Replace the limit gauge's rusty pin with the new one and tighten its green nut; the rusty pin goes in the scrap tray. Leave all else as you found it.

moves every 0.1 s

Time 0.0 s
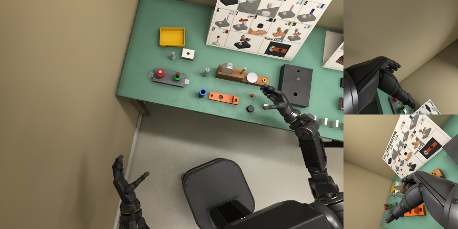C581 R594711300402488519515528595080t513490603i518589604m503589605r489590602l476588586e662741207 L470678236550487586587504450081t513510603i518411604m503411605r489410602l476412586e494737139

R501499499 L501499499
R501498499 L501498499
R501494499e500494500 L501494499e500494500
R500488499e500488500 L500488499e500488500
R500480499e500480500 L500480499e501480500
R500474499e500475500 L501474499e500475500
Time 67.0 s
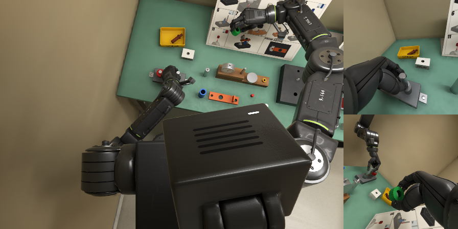C581 R565702367450586500414450499028t513517605i520559605m505557605r491536547l482535543e607645303 L507730330536591522554499416009t513474604i520453605m506452605r491464547l482465543e451698245

Rt502514497 L500507499
L499510499
L499510498
L499507498
hold
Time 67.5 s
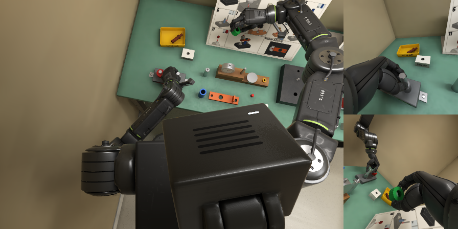C581 R565702367450586500414450499028t513517605i520559605m505557605r491536547l482535543e607645303 L507733330536591522554499416009t513474604i520452605m506452605r491464547l482465543e451698244

hold
L500500499
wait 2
R488502491502494497500 L500500499501501500500t503487496i498509497m499505497
R476505484503487495500 Lt501496499i499503499m500502499
R465507478505481493500 L500499499t500501500i500499500m500499500
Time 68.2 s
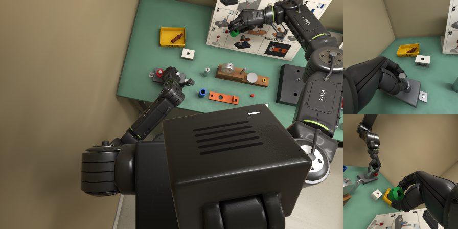C581 R563703365451587498413451494028t513517605i520559605m505557605r491536547l482535543e607645304 L507734330536590523553500415009t513474604i520452606m505452605r491464547l482465543e451698244

R459508475506478492500 L499497499500500499500i500499500m500499500
R457509474506477492500t502517497i499488497m499496499 L499488499499499499500t500502500i500498500m500498500
R457509473507476492500t503519496m499495499 L499477499t500502500i500498500m500497500
R456509472507476492500t503520495i498486496m500494498 L498468495501498500500t500506500i500493499m500492500r500501501l500500501e499500503
R456509472507476491500t503519495i498488496m500495498 L495465489502497501500t500510500i500488499m500488500l501502502e503501492
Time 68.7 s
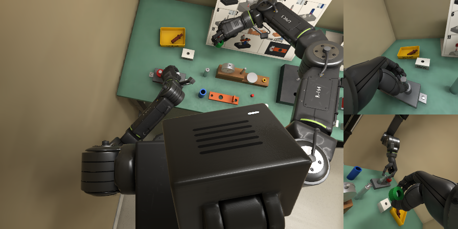C581 R547707356463592493415463463027t514518605i520559605m504557605r491536547l482535543e602643307 L507728330537590522554499416017t513477604i521448606m505448605r491464547l482465543e451698244

R456509472507476491500t502516496i498489497m500497499 L487477475506493502500t500511500i500486500m500487500r500502505l500502504e503502468
R456509472506476491500t501514497i499490498m500498500 L480492460509489502500t500506500r500501504l500501503e506500442
R456509471506476491500i499489497 L474502447512485503500i499495500l500500502e505495424
R456509471507476491500t501515497i499488497m500497499 L471504439513483504500r500500502l501500501e501488420
R456509472507476492500t501514497i499489497 L470501437513482504500l501500501e501480420
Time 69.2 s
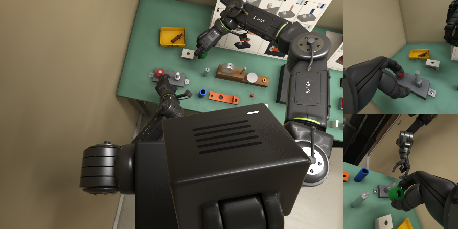C581 R530711345477597491428477435028t514518605i520559605m505557606r491536547l482535543e591640312 L499724316530588537565510425039t512487604i520435605m505435605r491466552l482467547e452698224

R457510473507476492500t501513497i499491498m500497499 L472498439513483504500r500500502l500500501e503474423
R457510473506476492500t501512497m500498499 L476495447512485503500l500500501e504474435
R457510472507476491500i498490497 L482495457510488503500r500500502l500500501
R459512473507476491500t501513497 L489496472l500500501
R462514475507476491500t502517496i498488497m500496499 Lr500500502l500500501
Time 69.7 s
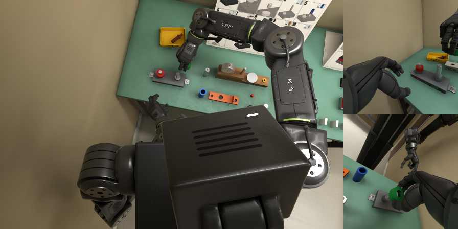C581 R514716335491599495451491413028t513517605i520559605m505557605r491536547l482535543e574639315 L490722297518582554577522440039t512487604i520434605m505435605r491466554l482467548e452689200

R472519481506478492500t503523494i498485496m500493498 Ll501500501
R481521488505482494500t503525492i498484495m500492497 Ll501500501
R491517493504488496500
Rt502521494i498485496m500494498 Ll500500501
R500503498501497499500t502518496i498486497m500495499r500501499
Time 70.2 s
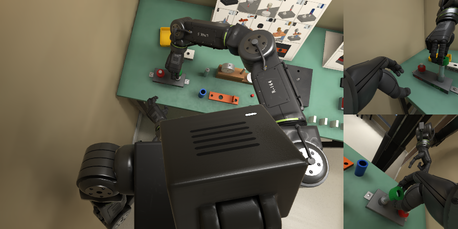C581 R506723330500600500472500404027t513518604i520559605m505557605r491536547l482535543e560642314 L489722296517582555578523442039t512487604i520434605m505435605r491466556l482467550e452688199

Rt502515497i498488497m500497499
Rt502513497i499490497
Rt501511498i499492498m500499499
R500500499500500501500t501510499i499493499m501500500
R502503499500500505500t501511498i499490498m501498500
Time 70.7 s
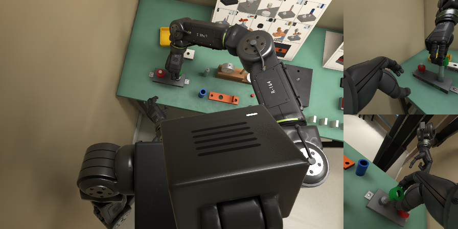C581 R506723330500600500473500404028t513517605i520560605m505558605r491537547l482535543e560643314 L489722296517582555578523442039t512487604i520434605m505435605r491466556l482467550e452688199

R503507499500500509500t501514497i499489497m500497499
R503510499t501513497
R502512499t501511498i498492498
R501512500500500502500t502511498i498491498m500498500
R500511499t502512498
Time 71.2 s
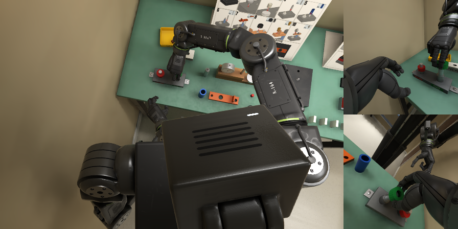C581 R507727330492600499473497404028t513517605i520559605m505557605r491537547l482535543e562646314 L489722296517582555578523442039t512487604i520434605m505435605r491466556l482467550e452688199

R500507499t502513498i499490498
hold
Rt502512498
R501500499t502510498i498492498
Rt502509498i498493498m500499499
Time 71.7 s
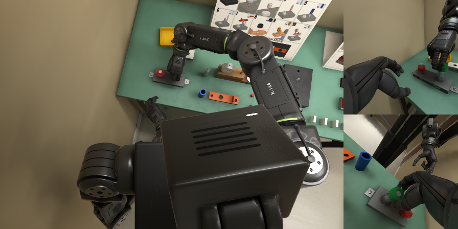C581 R507729330492600499473497404028t513517605i521559606m505558606r491537547l482535543e561647313 L489722296517582555578523442039t512487604i520434605m505435605r491466556l482467550e452688199

Rt501508499i499494499r500499501l500500501
Rt501507499i499493499m501500500r500499502l500499501
Rt501511498i499491498m500498500
R501500499t501513497i499490497m500497499r500501500
Rt501512498i499490498l500501499
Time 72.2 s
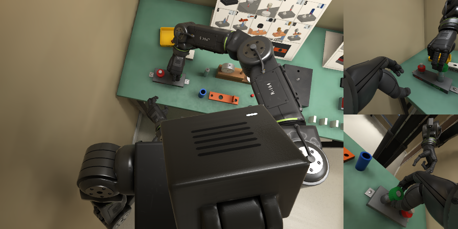C581 R507729330492600499473497404028t514517605i520559605m505558605r492536548l481534544e561647313 L489722296517582555578523442039t512487604i520434605m505435605r491466556l482467550e452688199

Rt501511498i499491498m500498499
R501499500r500500499
hold
hold
hold
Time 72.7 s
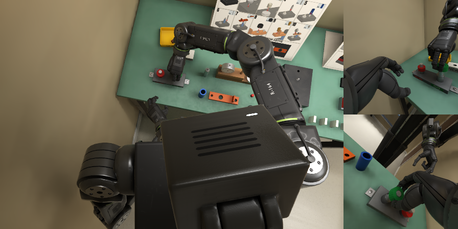C581 R507729330492600499473497404028t513517605i520559606m505558605r492536547l481535543e561648313 L489722296517582555578523442039t512487604i520434605m505435605r491466556l482467550e452688199

R501505499
R501511498
R500517498
R500519499
R500517499e491519491
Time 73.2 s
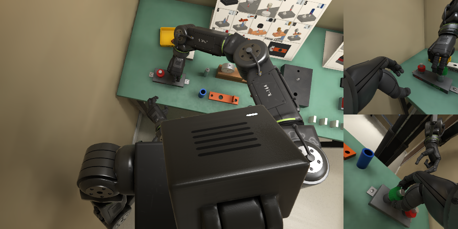C581 R507733330492600499473497404028t513517605i520559606m505558605r492536547l481535543e559651311 L489722296517582555578523442039t512487604i520434605m505435605r491466556l482467550e452688199

R501514499500501500500e494517492
R500510499500504496500e494513492
R500506499501511492500e497504498
R500504499501528492500t502512498
R501502499500545494500i498490498
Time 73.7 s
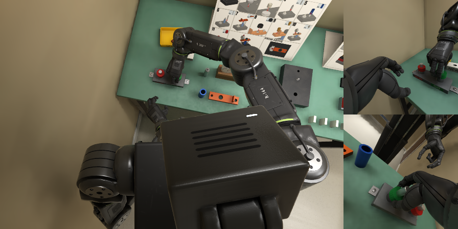C581 R507737330498600500463499407028t512518605i520559606m505558605r492536547l481535543e558655310 L489722296517582555578523442039t512487604i520434605m505435605r491466556l482467550e452688199

R502501499500559498500t503513497i498489497m500496499
R502500499499566500500t504515497m500495499
R502500498499569501500t504516496i499488497
R501500498499567502500t505519496i499487497m500494499
R501500497499555502500t505519495m500494498
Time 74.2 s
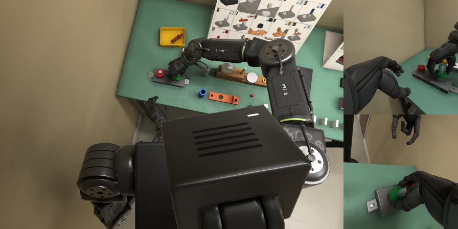C581 R507738331502600501406502465028t512518605i520559605m505558605r492536547l481535543e578649312 L489722296517582555578523442039t512487604i520434605m505435605r491466556l482467550e452688199

R500500496499541502500
R500500496499529502500t505518496i498490498m500495499
R500500496500523501500t506516497m500497499
R500500496500521501500 L499499498
R499499496500520501500t507515497i499492498m500498499e473474507
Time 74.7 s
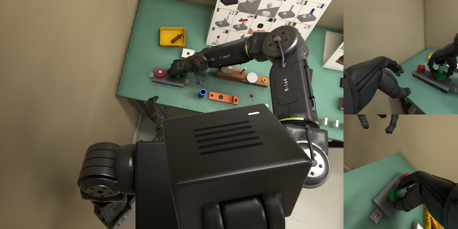C581 R507738331500600500400500510028t511517605i520558605m505557605r492536547l481535543e576637316 L490722296517582555578523442039t512487604i520434605m505435605r491466556l482467550e452688199

R499499496499524501500t507513497i499493498e481483504
R499499497500536500500t506513498m500499500e486491502
R499500498500551499500e493501500
R500501498500562498500t507521495i499493498m500498499e504518497
R501502497499567497500t508526493m500494497e515540491
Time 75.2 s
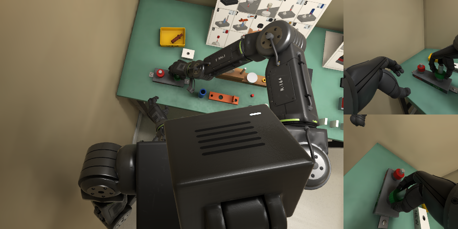C581 R506737331497600501418497557030t512513605i519555604m505556605r492536547l481535543e572634317 L490722296517582555578524442039t512487604i520434605m505435605r491466556l482467550e452688199

R503502498498569497500t507524495e516553486
R503501499498569497500t504524495
R503501499498569498500t502524494i499494499m500493498
R503501498499565499500t501523495e477538486
R502501497500547499500t500521495m500493498
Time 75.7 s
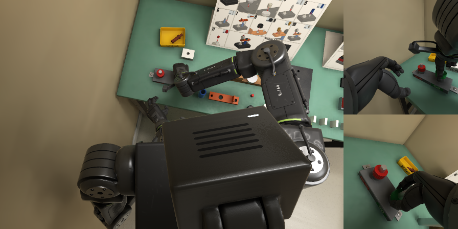C581 R507737331499600500496500600027t516516605i519556605m505557605r492536547l481535543e572653311 L489722296517582555578523442039t512487604i520434605m505435605r491466556l482467550e452688199

Rt500519495i500494498m500494498
Rt500515496i500495498m500495498
Rt500512498i500496499m500496499
Rt500513497i499495499m500493498
Rt501519495i499491498m500490497
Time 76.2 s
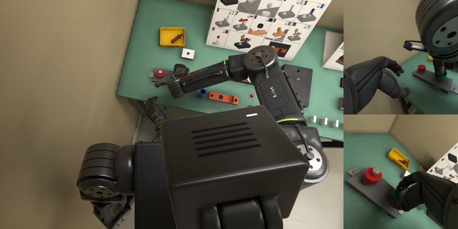C581 R507737331500600500519500598028t515517605i520557605m506559605r492536547l481535543e568656310 L489722296517582555578523442039t512487604i520434605m505435605r491466556l482467550e452688199

Rt500516496i499493498m500492497
R501500498499497500500t500504499i500498499m500498499
R501499498499490500500t500499500i500501500m500501500
R501499498500472500500t500498500i500502500m500502500
R501499498500454500500t500498500i500502500m500502500e535493501
R501499498500440500500t500497500i500502500m500502500
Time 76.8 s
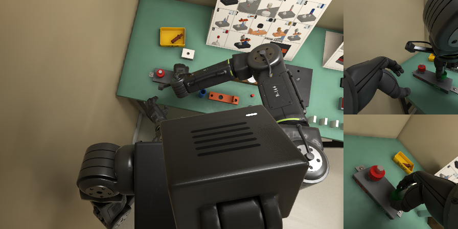C581 R507738330500600500503500600032t515515605i520559605m506561605r492536547l481535543e573654311 L489722296517582555578523442039t512487604i520434605m505435605r491466556l482467550e452688199

R502499498500434500500t500496500i500503500m500503500
R501499498501431501500t499497500
R501499498500430501500t498500500i500503500r500500503l500500502
R501499498500430501500r500498505l500499503
R502498499500430501500t498502500r500497504l501498505
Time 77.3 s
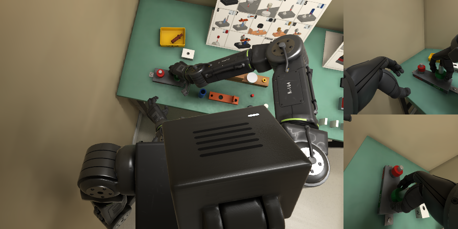C581 R507738330501600500419500558038t514513605i520563605m506564605r492536550l481535544e581644313 L489722296517582555578523442039t512487604i520434605m505435605r491466556l482467550e452688199

R502497500500431501500r500498504l501499503
R502496500500431501500r500500503l501498503e460477508
R502496500500430500500l501499502e468497502
R503498499500430499500r500500502l500499502e475518497
R505500499500430497500e475533493
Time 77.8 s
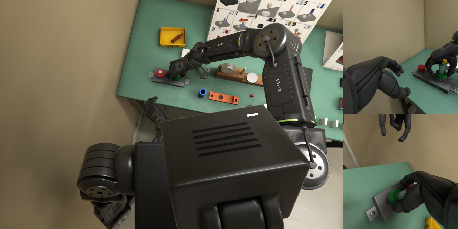C581 R506737330497600501405497468040t513511605i520564605m506564605r492534554l482533549e570637316 L489722296517582555578523442039t512487604i520434605m505435605r491466556l482467550e452688199

R505501501500430497500t499504499l500500501e470542487
R505501502501431497500t499505499e461545483
R505501501501436498500e455541481
R504500500500455498500e463528484
Rt500500501e476516490
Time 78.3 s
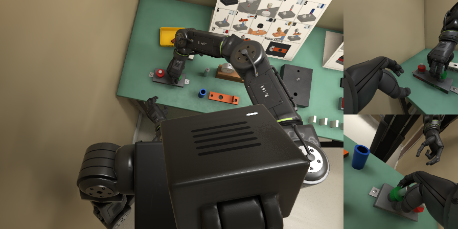C581 R507737330498600500464500407035t513516604i520564605m506564605r492534555l482533550e557652311 L489722296517582555578523442039t512487604i520434605m505435605r491466556l482467550e452688199

Rt500499500
R501499498500496499500
Rt500499500
hold
Rt500503500i500497500m500497500
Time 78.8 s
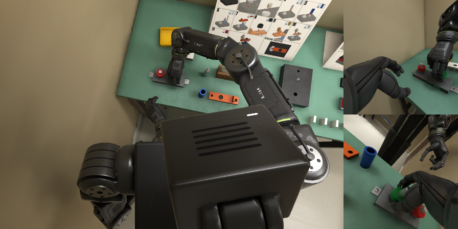C581 R508737330500600500473500404037t512514604i520564605m506564605r492534555l482533550e554653310 L489722296517582555578523442039t512487604i520434605m505435605r491466556l482467550e452688199

R501499499500501500500t500505500i500496500m500496500
R501499499500503500500i500496500m500496500
R501499499500509500500t500499500i500496500m500498500e513503501
R501500499500518500500t502517496i499493499m499492498r500500499l500500499
R501500499501534500500t504534487i498485496m499484494r500500498l500500498
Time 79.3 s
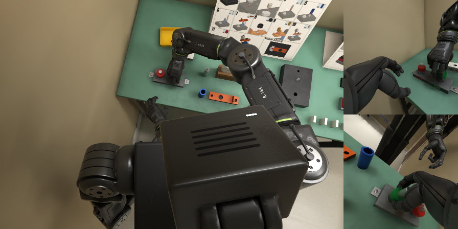C581 R508737330500600500465500406030t512517604i521559605m506561605r492534555l482533550e557654310 L489722296517582555578523442039t512487604i520434605m505435605r491466556l482467550e452688199

R501500499501549500500t506544478i497480493m499479491l501500498
R500499499500560500500t506541479i497480493r500500498l501501498
R500499498500566501500i497478493m499478491r500500498l501501498
R500499498500568501500t506537482i497480493m499480492r500500498
R499499498500565502500t505532487i497484495m499484494r500500498l500500498
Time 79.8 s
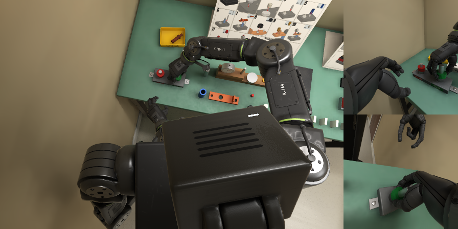C581 R508738330502600501411502455026t512520604i522559605m505560605r492534552l483534547e577649312 L489722296517582555578523442039t512487604i520434605m505435605r491466556l482467550e452688199

R499499498499554502500t504524492i497488497m500487496r500500498l500500498
R499499498499541502500t503518495i497491498m500491498r500500498
R499499498499532501500t502514497i498493499m501493499r500500498l500500498
R499499498500527501500t502511498i498495499m501495499r500501498e474468508
R499499499500526501500t502508499i499497500m500497499l500501499e478476505
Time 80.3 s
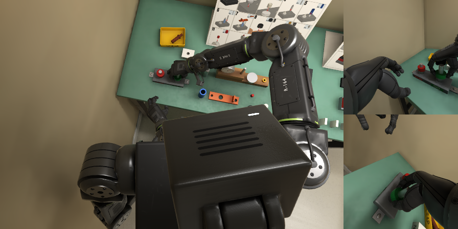C581 R507737330499600499401499513029t511517605i520558605m505560605r492534549l482533544e575636316 L489722296517582555578523442039t512487604i520434605m505435605r491466556l482467550e452688199

R500499500501534500500m500497499e483486503
R500499500501546499500t504515497i499496499m500495498r499501499e491497501
R500500500500557498500t505522494i499493498m500493498e502514498
R501501499500564498500t505525493e515536492
R501501499499566497500t505527492i499493498m500493498r500501499l500501499e517551487
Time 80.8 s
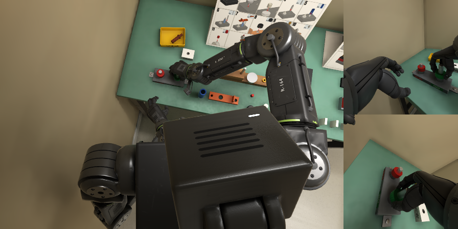C581 R507737330497600501427498568029t512516605i520557605m505558605r491535548l482534543e573636316 L490722295517582555578523442039t512487604i520434605m505435605r491466556l482467550e452688199

R502501499498567497500t504525493i499494498m500494498
R501501499498567498500t504524494e489546486
R501501499499567499500t504523494
R500501498500553499500t503522494
R500500498500533499500
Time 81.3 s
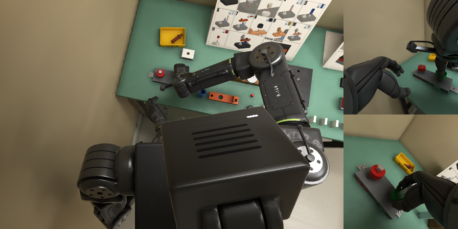C581 R507737330499600500505500600028t512517605i520558605m505559605r491536547l482535543e571654311 L489722296517582555578523442039t512487604i520434605m505435605r491466556l482467550e452688199

hold
Rt503523493i499491498m500492497
Rt504525493i499490498m500491497
Rt504525492
Rt503523494i498491498
R500500499500498500500t501510498i499496499m500496499
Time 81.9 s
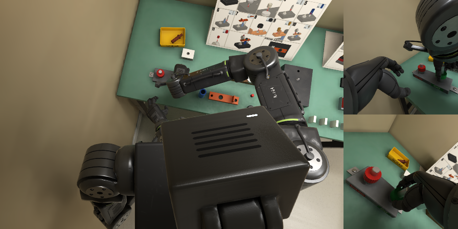C581 R507737330500600500519500598028t512518604i521559605m505559605r491536547l482535543e569656310 L489722296517582555578523442039t512487604i520434605m505435605r491466556l482467550e452688199

R500500499500495500500t500499500i500500499m500500501
R500500499500480500500t500499500i500501500m500501500e509489505
R500500499500461500500t500498500i500502500m500502500e526490503
R500500498500445500500t500498499i500502500m500502499e539490501
R501500498500436500500t500497500i500503500m500503500
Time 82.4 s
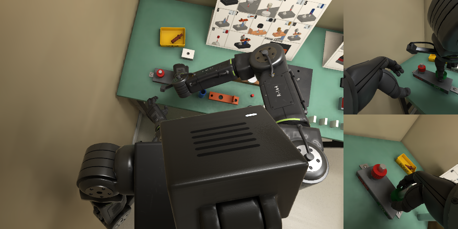C581 R507738330501600500486500599034t512515605i520561605m505562605r491536547l482535543e575654311 L489722296517582555578523442039t512487604i520434605m505435605r491466556l482467550e452688199

R502499498500432501500m500502500
R502498498500430501500r500500501l500500501e515463511
R501498498500430501500t500501500i500501500r500497503l501497503
R501498499500430501500m500501500r500498505l500499503
R501498499499430501500i500501500r500499503l501498505
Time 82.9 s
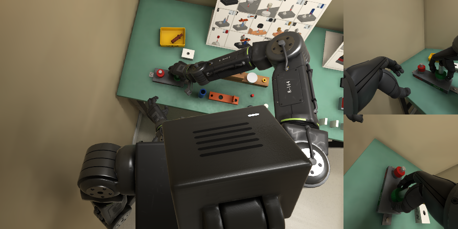C581 R507738330500600501413500548037t512513605i520563605m505564605r492534550l482533545e580641314 L489722296517582555578523442039t512487604i520434605m505435605r491466556l482467550e452688199

R502497500499430501500r500500502e461473509
R502497500499430500500r500500502l500500503e464491504
R503497500500430499500l500500501e472510499
R504499499500430498500t500502500r500500502l500500502e476527494
R504500500500430497500r500500502l500500501e473538489
